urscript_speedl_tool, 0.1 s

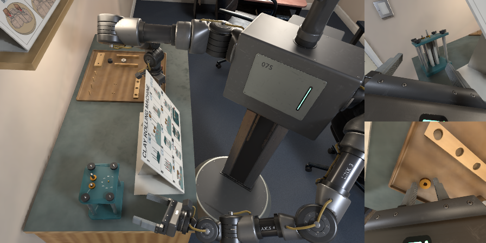R -82 900 948, 0 100 0, -72 0 69, 41. L -68 799 297, -95 0 30, 26 50 83, 110. Base. Camera 920, 5 77 64, 100 -7 0

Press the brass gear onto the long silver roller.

speedl(in_tool([0.001, 0.004, 0.001, 0.00, 0.00, 0.00]), a=5) # right
rq_move(173) # right
speedl(in_tool([0.000, 0.000, 0.000, 0.00, 0.00, 0.00]), a=5) # left
rq_move(0) # left
set_base([0.000, 0.000, 0.00])
